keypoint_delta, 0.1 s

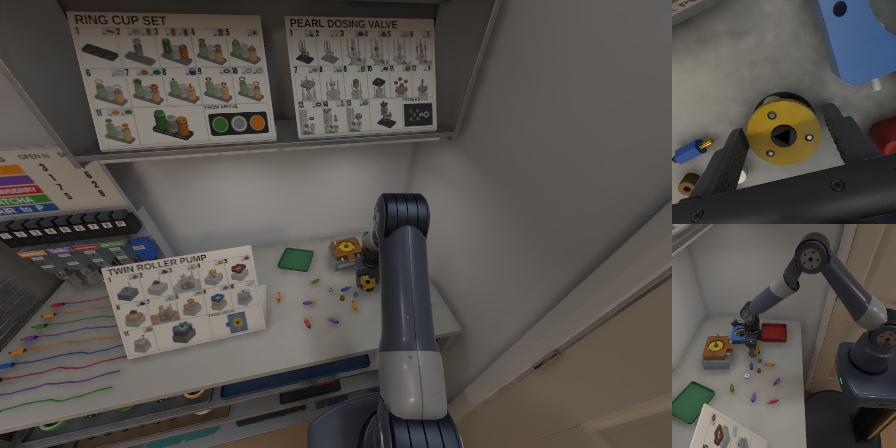R 130 752 568, 0 100 -1, 98 0 21, 70. Base. Camera 774, 0 62 78, 100 0 0

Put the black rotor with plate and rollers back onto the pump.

R500508500499500500499500500 B500500500
